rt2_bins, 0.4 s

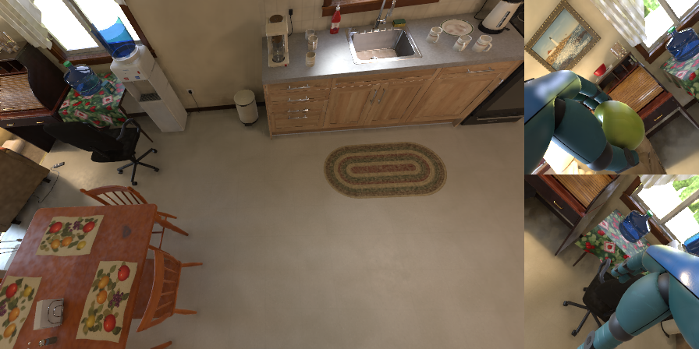R 557 -295 1249, 0 0 -100, 100 0 0, 96, tips 15 -12 123, 21 106 124, 4 106 125. L 571 148 1302, 42 0 -91, -91 0 -42, 56, tips 16 -10 124, 21 -80 126, 4 -81 126. Base. Camera -192 -2477 2206, 46 10 -88, 0 -99 -12

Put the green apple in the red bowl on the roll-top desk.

0 128 128 128 128 128 128 0 128 128 128 128 128 128 128 128 128 128 128 128 128 128 128 145 128 128 128 128 128 128 128 128 128 186 125 128
